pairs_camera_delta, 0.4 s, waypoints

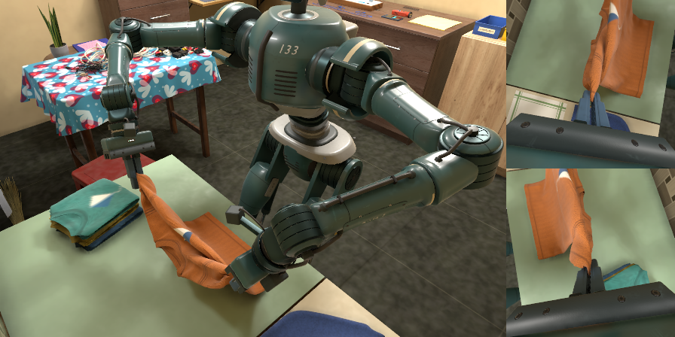R -283 36 902, 17 97 18, -76 24 -60, 3. L -25 207 673, -42 57 71, 71 -28 65, 5. Base. Camera 738, -1 -79 -61

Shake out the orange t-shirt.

R: position x=-24 y=+29 z=-5 rotation rx=+1.5 ry=-0.2 rz=+0.8 grip=-1 | L: position x=-24 y=+28 z=-5 rotation rx=-0.8 ry=+0.4 rz=-1.3 grip=-2 | base forward=+0 left=+0 turn_left=+0.0
